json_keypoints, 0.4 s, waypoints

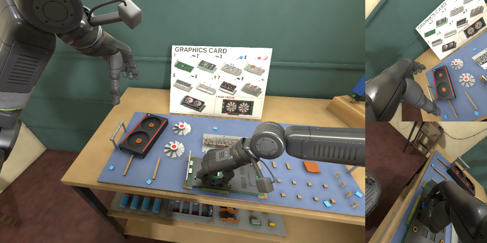R 411 -33 29, -1 1 -100, 1 100 1, 3, tips 18 34 106, 19 58 108, 6 45 62, -10 43 56, -22 42 51. L 489 209 302, 0 0 -100, -100 0 0, 96, tips 15 12 123, 21 -106 124, 4 -106 125, -13 -107 122, -28 -104 102. Base. Camera 146 13 517, 73 12 -68, 14 -99 -2
{"right": {"points": [411.7, -33.5, 148.5, 410.8, -44.2, 28.5, 411.0, -21.3, 28.6], "thumb": [17.6, 33.6, 106.3], "index": [18.5, 58.3, 108.0], "middle": [6.5, 44.8, 62.3], "ring": [-10.3, 43.0, 55.7], "little": [-21.9, 41.7, 50.6]}, "left": {"points": [488.9, 208.8, 422.2, 430.6, 208.7, 302.3, 546.6, 208.8, 302.0], "thumb": [15.0, 12.0, 123.1], "index": [21.1, -105.7, 124.2], "middle": [4.0, -106.2, 125.3], "ring": [-12.6, -106.9, 121.5], "little": [-28.2, -104.4, 102.2]}, "base": [0.0, 0.0, 0.000]}

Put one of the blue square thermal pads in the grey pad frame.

{"right": {"points": [410.9, -32.7, 144.4, 411.0, -43.0, 24.4, 411.2, -23.0, 24.4], "thumb": [18.5, 38.4, 103.7], "index": [19.6, 52.2, 104.9], "middle": [6.5, 44.9, 62.3], "ring": [-10.5, 43.3, 55.6], "little": [-21.5, 41.7, 50.5]}, "left": {"points": [488.7, 208.7, 422.5, 430.5, 208.7, 302.6, 546.5, 208.7, 302.4]}}
